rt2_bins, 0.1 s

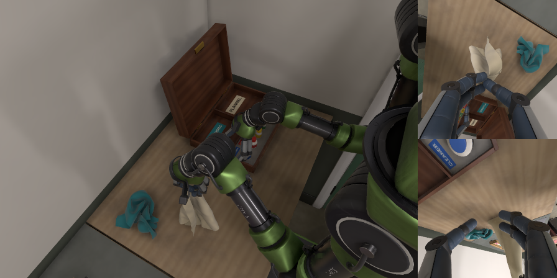R 431 -77 151, 11 48 -87, -91 39 10, 38, tips 0 -27 145, 12 28 146, -12 28 146. L 448 145 251, 4 -10 -99, 94 33 1, 0, tips 0 1 144, 12 -9 146, -12 -10 145. Base. Camera 190 446 983, 33 -52 -79, -87 -50 -3

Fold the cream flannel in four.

0 127 127 129 123 132 125 171 128 128 128 128 128 128 128 128 128 128 122 122 128 129 126 255 128 128 128 128 128 128 128 128 128 128 128 128
